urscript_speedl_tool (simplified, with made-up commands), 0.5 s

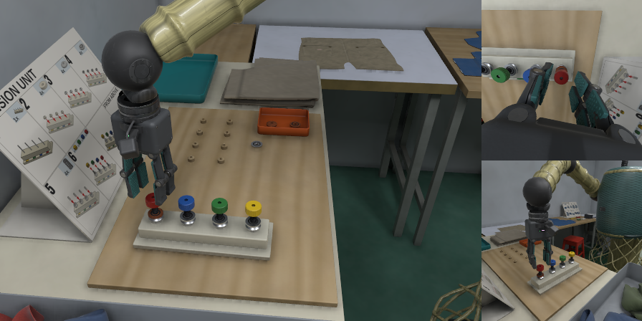R -158 497 622, 0 100 0, -93 0 38, 42. Base. Camera 1426, 0 58 81, 100 0 0

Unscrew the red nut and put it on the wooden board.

speedl(in_tool([-0.001, -0.001, 0.036, 0.00, 0.00, 0.00]), a=5)
rq_move(160)
set_base([0.000, 0.000, 0.000])
